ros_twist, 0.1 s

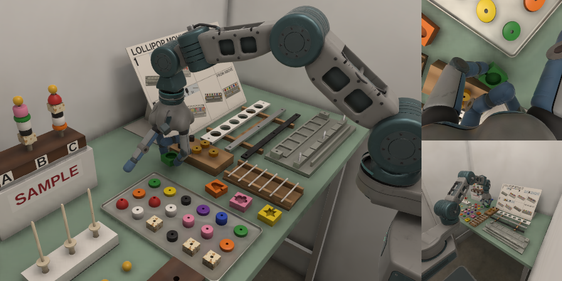R 693 180 895, 0 0 -100, 99 -15 0, 35, tips 0 -21 158, 129 0 133, 0 32 161, 23 0 98. Base. Camera 125 749 1434, 52 -67 -52, -77 -63 4

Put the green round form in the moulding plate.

twist: {linear: {x: -0.016, y: -0.023, z: 0.059}, angular: {x: 0.00, y: 0.00, z: 0.00}}
gripper: {position: 0.020}
thumb: {thumb_x: 0.000, thumb_y: 0.000, thumb_z: 0.000}
index: {index_x: 0.000, index_y: 0.000, index_z: 0.000}
middle: {middle_x: 0.000, middle_y: 0.000, middle_z: 0.000}
ring: {ring_x: 0.000, ring_y: 0.000, ring_z: 0.000}
cmd_vel: {linear: {x: 0.000, y: 0.000}, angular: {z: 0.00}}
